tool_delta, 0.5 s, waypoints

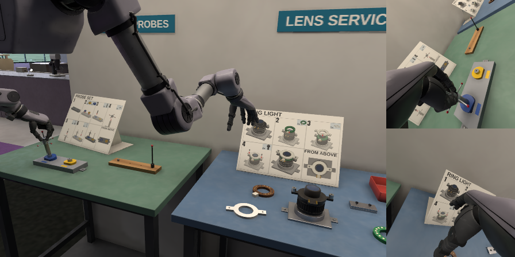R 189 279 1034, 0 100 7, 71 -5 70, 96, tips 15 -12 123, 26 105 124, 5 106 125, -16 106 122, -40 102 103. L -667 383 1132, 2 98 18, -84 11 -54, 8, tips 15 -34 124, 21 -56 125, 5 -58 125, -12 -41 58, -27 -38 53. Base. Camera 1399, 1 28 96, 100 -2 0

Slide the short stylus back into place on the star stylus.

R500500500t500500500 L494497498496506488492t501484495i499508497m500507497r500498498l500499499 B500500500
